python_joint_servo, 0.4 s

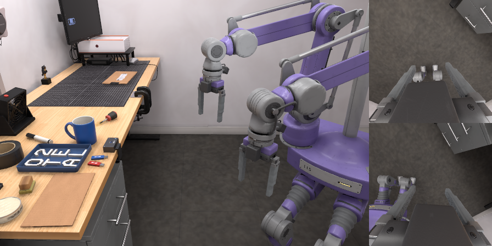R joints 29 -10 91 5 79 -31, 301 -353 376, 0 -2 -100, 2 -100 2, 80. L joints -27 18 96 -5 79 27, 440 -58 305, 0 0 -100, 0 -100 0, 80. Torso joints 130. Camera 1007 260 801, -61 -65 -44, -73 69 -1
right.servo_j([0.506, -0.174, 1.588, 0.091, 1.377, -0.533])
right.gripper.move(0.080)
left.servo_j([-0.467, 0.312, 1.682, -0.094, 1.387, 0.477])
left.gripper.move(0.080)
torso.move(0.130)

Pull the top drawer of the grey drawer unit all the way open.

right.servo_j([0.369, 0.025, 1.724, -0.055, 1.300, -0.507])
right.gripper.move(0.064)
left.servo_j([-0.467, 0.311, 1.683, -0.093, 1.387, 0.476])
